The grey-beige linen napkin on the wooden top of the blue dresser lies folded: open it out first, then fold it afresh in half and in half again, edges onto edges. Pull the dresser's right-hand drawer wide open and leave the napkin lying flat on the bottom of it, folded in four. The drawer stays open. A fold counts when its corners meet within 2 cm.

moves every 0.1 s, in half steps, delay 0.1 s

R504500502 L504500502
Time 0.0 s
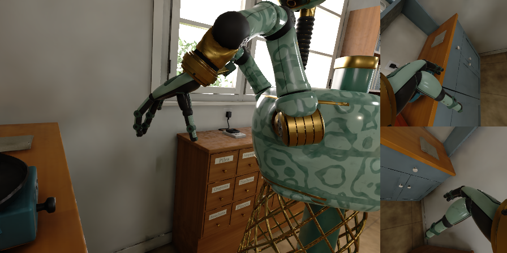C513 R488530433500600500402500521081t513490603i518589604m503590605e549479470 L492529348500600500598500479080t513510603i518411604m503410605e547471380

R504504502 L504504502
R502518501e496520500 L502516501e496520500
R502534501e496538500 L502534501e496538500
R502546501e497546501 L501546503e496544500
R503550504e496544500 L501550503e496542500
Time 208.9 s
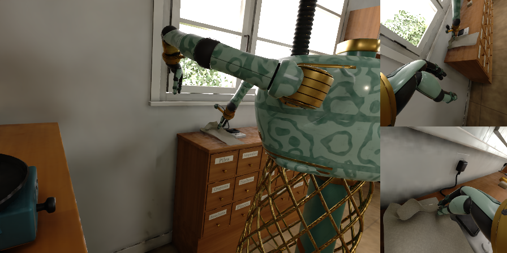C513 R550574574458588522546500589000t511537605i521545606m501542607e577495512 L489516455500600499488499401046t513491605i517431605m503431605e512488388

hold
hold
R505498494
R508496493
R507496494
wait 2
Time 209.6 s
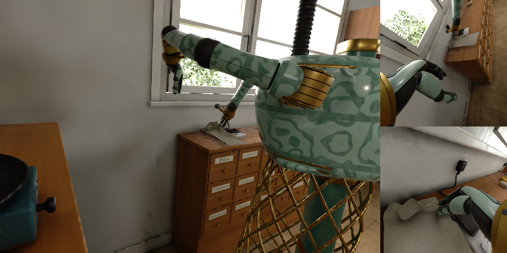C513 R551574574459588522546500589000t511537605i521545606m501542607e578494512 L489516455500600499488499401046t513491605i517431605m503431605e512488388

hold
R502502490
R501506487
R500508485
R500508485
hold
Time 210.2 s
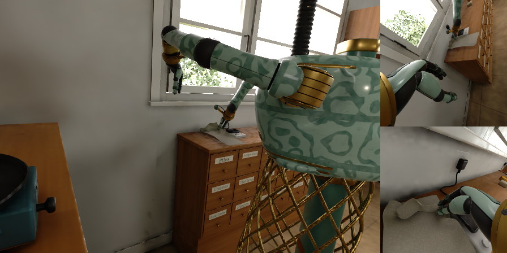C513 R550576572459588522546500589000t511537605i521545606m501542607e578495512 L489516455500600499488499401046t513491605i517431605m503431605e512488388

hold
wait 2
R504498495t503520493m503491495
Rt502509497i497495498m502499497
Rt501491500i497508499m502511498
Rt502485500i498515500m501515499
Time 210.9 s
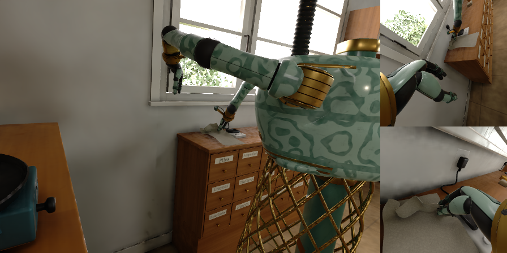C513 R550577572459588522546500589000t512537605i520546607m502544607e579496513 L489516455500600499488499401046t513491605i517431605m503431605e512488388

Rt502480499i499515499m501514499
Ri499511499m501511499
Ri499504499
Rt499497500
R507488494m500501500
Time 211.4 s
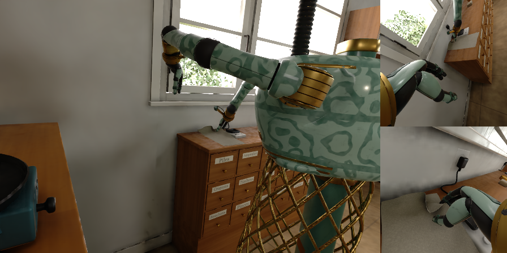C513 R550577572459588522546500589030t513518604i518561605m504560605e579496513 L489516455500600499488499401046t513491605i517431605m503431605e512488388

R511478492
R511476490
R511476490
R512476493
R512476493
